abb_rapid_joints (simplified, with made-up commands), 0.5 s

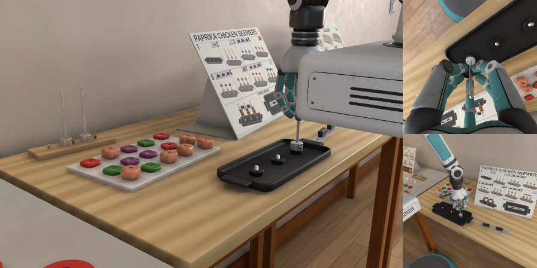R joints 34 19 136 0 25 -37, 361 -199 104, 0 0 -100, 100 6 0, 24, tips 0 -20 146, 19 -7 146, 12 16 146, -12 16 147, -20 -6 147. Torso joints 780. Base. Camera -70 669 334, 61 -74 -29, -77 -64 0
MoveAbsJ [33.7,19.5,135.7,0.0,24.5,-37.3], v10, fine, tool0;
g_MoveTo 24.2;
Set_thumb [0.0,-20.0,146.3];
Set_index [19.0,-6.7,146.5];
Set_middle [11.9,16.0,146.2];
Set_ring [-12.0,16.3,146.5];
Set_little [-19.8,-6.2,146.8];
Set_torso [780.0];
Set_base [0.0,0.0,0.0];

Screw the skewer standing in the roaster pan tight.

MoveAbsJ [33.8,19.4,135.8,0.3,24.7,-97.0], v10, fine, tool0;
g_MoveTo 24.3;
Set_thumb [0.0,-19.7,146.3];
Set_index [18.9,-6.7,146.5];
Set_middle [11.7,15.8,146.4];
Set_ring [-12.2,16.4,146.5];
Set_little [-20.2,-6.5,146.3];
